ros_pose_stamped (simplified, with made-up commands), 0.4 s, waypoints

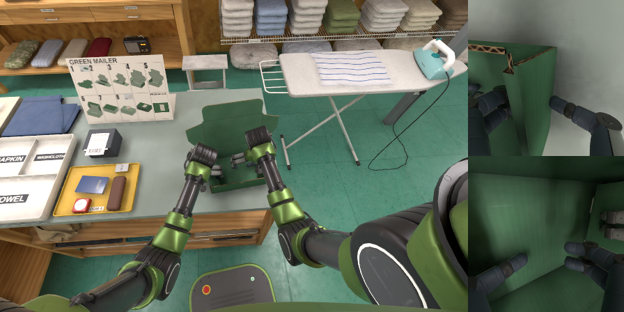R 554 -137 21, 13 48 -87, -6 88 48, 49, tips 0 -33 130, 12 32 131, -12 32 131. L 527 1 19, 16 -33 -93, 6 95 -32, 27, tips 0 12 130, 12 -33 132, -12 -31 131. Base. Camera 97 -12 850, 52 -11 -85, -20 -98 0
right_pose: {position: {x: 0.5540, y: -0.1369, z: 0.0210}, orientation: {x: -0.012, y: 0.966, z: 0.248, w: 0.069}}
right_gripper: {position: 0.0487}
right_thumb: {thumb_x: 0.0000, thumb_y: -0.0335, thumb_z: 0.1300}
right_index: {index_x: 0.0115, index_y: 0.0324, index_z: 0.1311}
right_middle: {middle_x: -0.0115, middle_y: 0.0323, middle_z: 0.1312}
left_pose: {position: {x: 0.5266, y: 0.0007, z: 0.0187}, orientation: {x: 0.018, y: 0.983, z: -0.164, w: 0.085}}
left_gripper: {position: 0.0272}
left_thumb: {thumb_x: 0.0000, thumb_y: 0.0122, thumb_z: 0.1297}
left_index: {index_x: 0.0115, index_y: -0.0332, index_z: 0.1316}
left_middle: {middle_x: -0.0115, middle_y: -0.0311, middle_z: 0.1314}
base: {forward: 0.0000, left: 0.0000, turn_left: 0.000}

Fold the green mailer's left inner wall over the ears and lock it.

right_pose: {position: {x: 0.5537, y: -0.1376, z: 0.0116}, orientation: {x: -0.012, y: 0.964, z: 0.257, w: 0.067}}
right_gripper: {position: 0.0634}
right_thumb: {thumb_x: 0.0000, thumb_y: -0.0529, thumb_z: 0.1339}
right_index: {index_x: 0.0115, index_y: 0.0325, index_z: 0.1310}
right_middle: {middle_x: -0.0115, middle_y: 0.0324, middle_z: 0.1311}
left_pose: {position: {x: 0.5275, y: 0.0021, z: 0.0173}, orientation: {x: 0.007, y: 0.995, z: -0.053, w: 0.089}}
left_gripper: {position: 0.0035}
left_thumb: {thumb_x: 0.0000, thumb_y: -0.0019, thumb_z: 0.1203}
left_index: {index_x: 0.0115, index_y: -0.0184, index_z: 0.1269}
left_middle: {middle_x: -0.0115, middle_y: -0.0146, middle_z: 0.1264}
base: {forward: -0.0001, left: 0.0000, turn_left: 0.000}
